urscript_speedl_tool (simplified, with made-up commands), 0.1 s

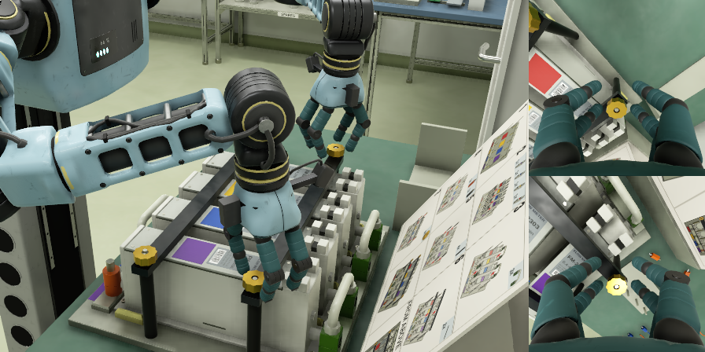R 17 478 615, 7 100 4, 50 0 -86, 39, tips 19 -27 131, 19 27 131, -19 28 131, -19 -28 131. L 126 478 977, -3 100 7, 89 -1 47, 39, tips 19 27 131, 19 -28 131, -19 -28 131, -19 28 131. Base. Camera 636, 1 49 87, 100 -3 0

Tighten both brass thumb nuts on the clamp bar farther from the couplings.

right: speedl(in_tool([-0.003, -0.031, -0.003, 0.18, -0.02, -2.06]), a=5)
right: rq_move(167)
right: set_thumb([0.000, 0.000, 0.000])
right: set_index([0.000, 0.000, 0.000])
right: set_middle([0.000, 0.000, 0.000])
right: set_ring([0.000, 0.000, 0.000])
left: speedl(in_tool([-0.001, -0.042, 0.001, 0.20, 0.01, -2.07]), a=5)
left: rq_move(166)
left: set_thumb([0.000, 0.000, 0.000])
left: set_index([0.000, 0.000, 0.000])
left: set_middle([0.000, 0.000, 0.000])
left: set_ring([0.000, 0.000, 0.000])
set_base([0.000, 0.000, 0.00])
